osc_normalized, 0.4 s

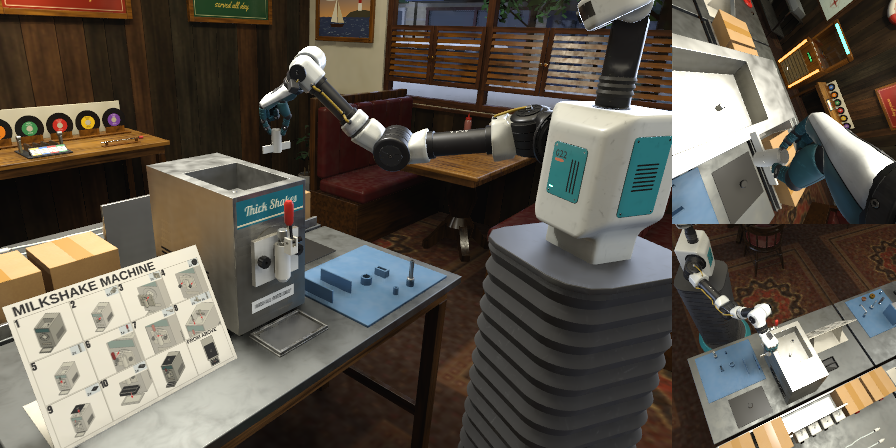R 517 -635 492, -13 -24 -96, 86 -50 1, 12, tips 15 28 124, 15 64 125, 6 45 62, -10 43 56, -22 41 51. Base. Camera 820 737 759, -31 -88 -36, -94 33 3

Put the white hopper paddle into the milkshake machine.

[0.005, -0.005, -0.003, 0.000, 0.000, 0.000, 1.00, 0.000, 0.000, 0.000, 0.000, 0.000, 0.000, 0.000, 0.000, 0.000, 0.000, 0.000, 0.000, 0.000, 0.000, 0.000, 0.418, -0.062, -0.022]
